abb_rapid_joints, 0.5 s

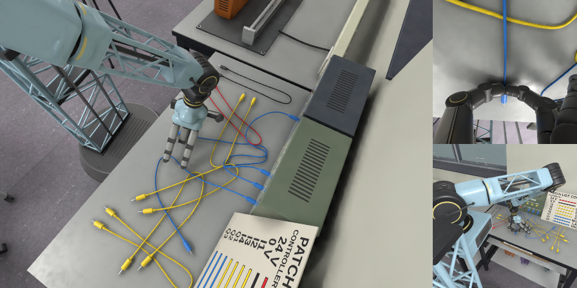R joints 47 88 44 104 -97 57 141, 578 -125 7, -15 -15 -98, 14 -98 13, 0, tips 0 -12 160, 30 124 157, 0 8 162, -30 120 161. Torso joints 860. Camera 811 -469 712, -15 44 -89, 93 37 3
MoveAbsJ [46.6,87.8,44.3,103.7,-96.6,57.3,140.5], vmax, fine, tool0;
g_MoveTo 0.0;
Set_thumb [0.0,-11.9,159.6];
Set_index [30.3,124.2,157.2];
Set_middle [0.0,8.2,161.8];
Set_ring [-30.3,120.2,161.0];
Set_torso [859.5];

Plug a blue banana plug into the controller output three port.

MoveAbsJ [46.9,85.6,44.9,105.4,-95.2,57.6,140.5], vmax, fine, tool0;
g_MoveTo 0.6;
Set_thumb [0.0,0.3,151.3];
Set_index [30.3,109.0,168.5];
Set_middle [0.0,-10.8,148.8];
Set_ring [-30.3,109.0,169.3];
